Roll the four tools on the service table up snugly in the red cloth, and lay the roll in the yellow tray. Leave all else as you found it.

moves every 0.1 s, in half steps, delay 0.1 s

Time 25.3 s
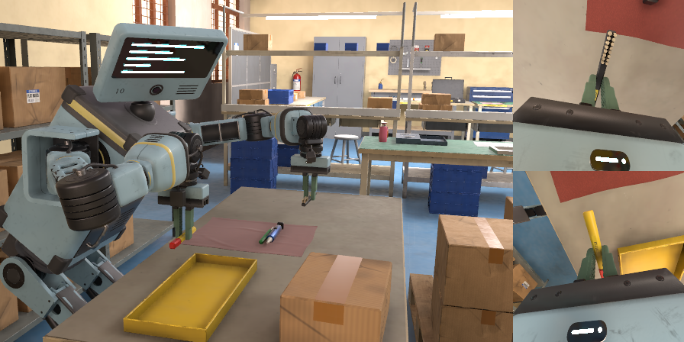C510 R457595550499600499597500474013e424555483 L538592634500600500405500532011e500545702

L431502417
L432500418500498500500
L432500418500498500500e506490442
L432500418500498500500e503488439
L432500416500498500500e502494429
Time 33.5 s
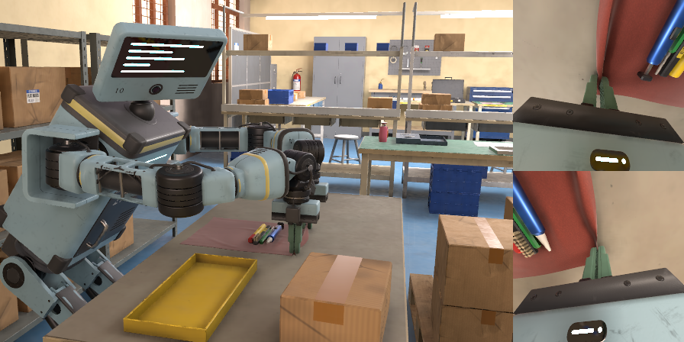C510 R524606560500600500596500473002e460559518 L536607612500600499404501527008e503553682

R484482503 L485484505
R467458507 L471462509
R451444513 L455446512
R436450518 L444450514
R428470520 L436470518
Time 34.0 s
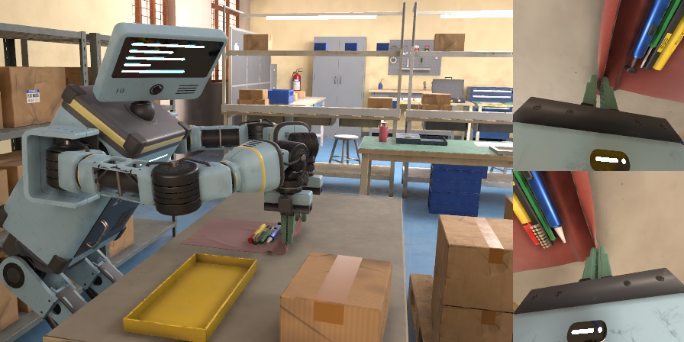C510 R516598562501600500596499473002e457555513 L528599614501600500404501527008e503549688

R425490520e479496470 L432492519e496492535
R423510521e479504473 L430512520e498500531
R429524519e482514476 L436526518e495510525
R449540515e486522483 L457538511
R472546508501500502510 L477542507
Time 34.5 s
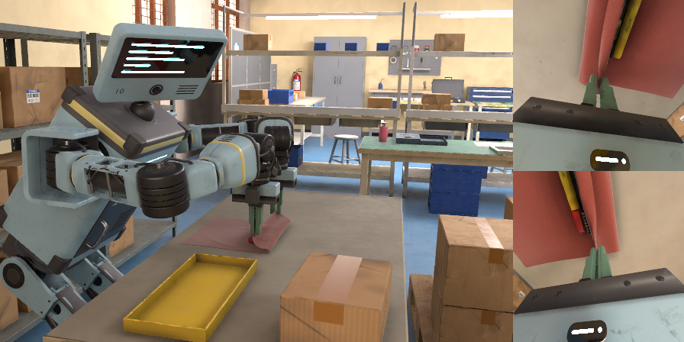C510 R497599568501600500596499473002e452557506 L511600619501600500404501527008e502551696

R490532504501500502507 L490530504
R496512501500500500505 L496512501500500500508
R496502501 L496504501
R493502501500500500506 L494502502500500500512
R491502502 L491502502
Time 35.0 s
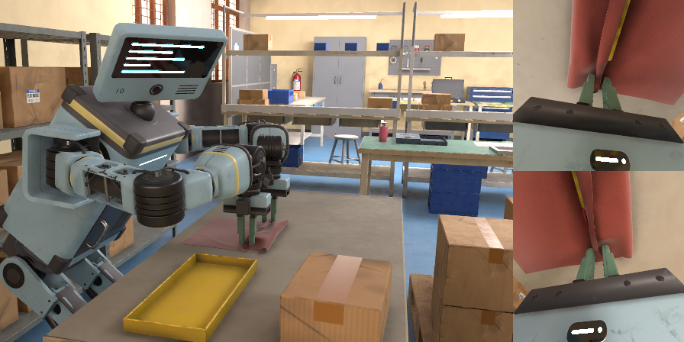C510 R494605568500600500596500473021e452560505 L508605620501600500404501527022e502553697

R487502503 L489502502
R485502505 L485502505
R481498506500500500504 L481496506500500500503
R464476510 L464474510
R445456516 L442456516
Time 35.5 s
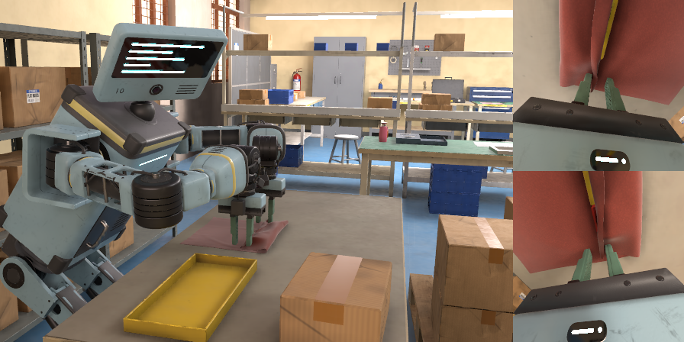C510 R491605569500600500596500473026e451560504 L505605620501600500404501527025e502553698

R428462520 L423466521e495474515
R416484522500500503503 L413486525501500502503
R412496523 L409498526
R413500525e499496496 L410498525
R413500525e503492500 L409498526
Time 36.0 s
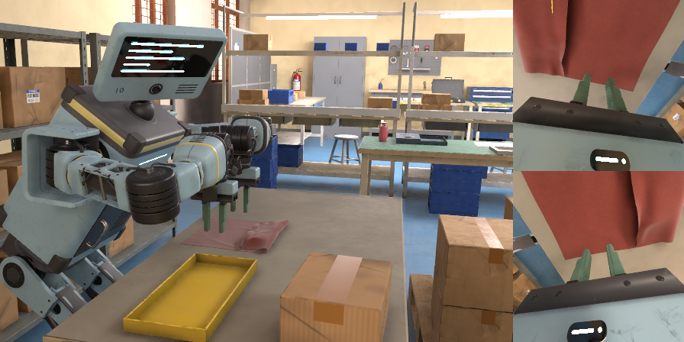C510 R469598575500600500596500473029e449557502 L482599627501600500404501527028e501549702

R417498524 L416498525
R446498515 L448500516
L483500504
L499500498
hold
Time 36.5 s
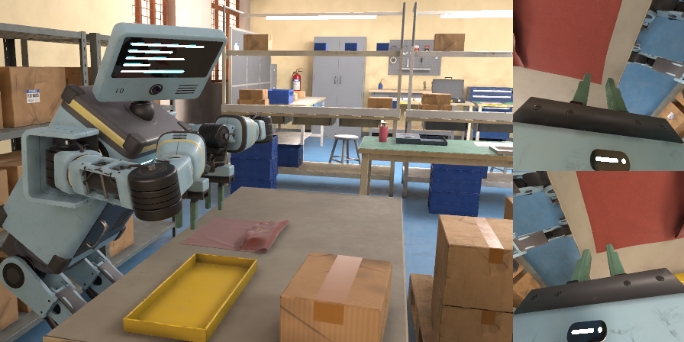C510 R455598579500600500596500473029e450556504 L468599631501600500404501527028e501548701

R500502500 L500502500
R503514500 L498514501
R507528499 L498528501
R507534499 L498534501
R506530500 L500532500
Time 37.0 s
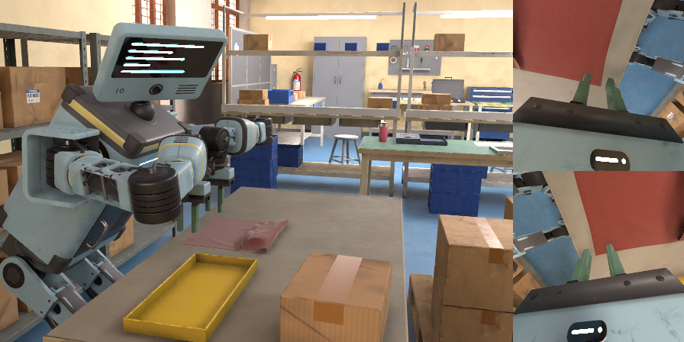C510 R456602579500600500596500473029e450559503 L468603631500600500404500527028e501551701

R501522502 L500524500
R500516500 L500516500
R500510500 L500510500
R500506500500500500495 L500506500500500500496
R503504500 L503506500
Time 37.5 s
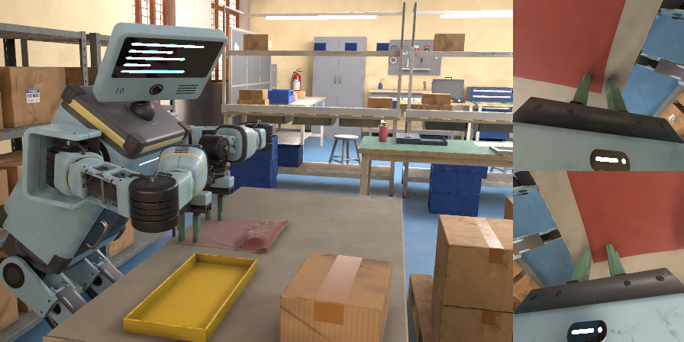C510 R457607579500600500596500473029e450562503 L468607631500600500404500527028e501554701

R506504498500500500491 L507504499501500502493
R509504498 L509504498
R509504498500500500494 L507504499500500500494
R509504498 L507504499
R507504496500500500497 L507504499501500502496
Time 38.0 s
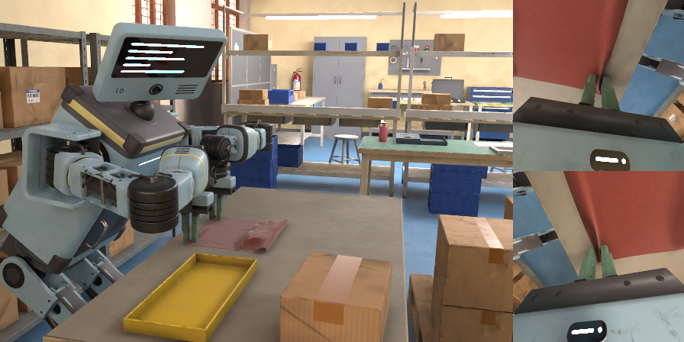C510 R458607579500600500596500473011e450562503 L470607630500600500404501527012e501554701

R507504496 L509504498
R507504496500500500495 L509504498500500500495
R509504498 L507504499
L506504498
R504504499 L504504499
